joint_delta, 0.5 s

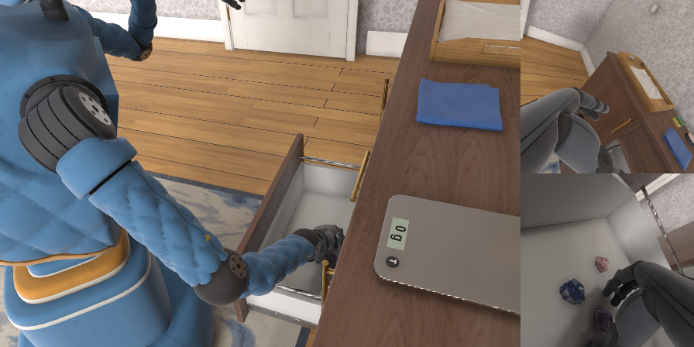R joints 47 34 -64 68 41 -14 -22, 612 -226 18, 31 -15 -94, 58 81 6, 59, tips 17 6 123, 27 83 124, 6 80 125, -15 79 121. L joints 58 38 0 141 60 -96 113, 552 190 607, 33 -88 -35, -84 -44 31, 96, tips 17 13 122, 29 -106 124, 6 -107 125, -18 -107 121. Torso joints 106. Camera 238 -830 950, 24 71 -66, 91 -40 -9

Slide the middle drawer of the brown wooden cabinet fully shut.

R434535642689371345619492t500507501i500497501m500500500r500500500
